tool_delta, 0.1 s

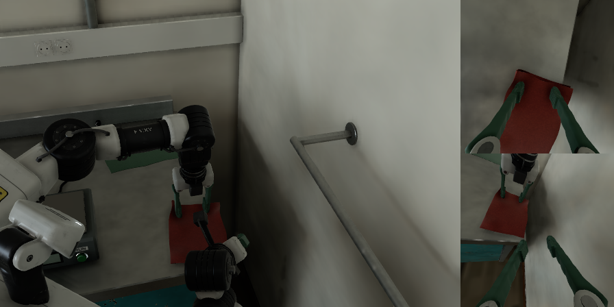R 19 880 830, 19 60 78, 81 -54 22, 44. L -89 978 1071, -5 98 21, 96 -1 26, 59. Camera 1878, 1 59 80, 100 -2 0

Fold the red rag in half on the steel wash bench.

R499499501500500500500 L499501506501501500506
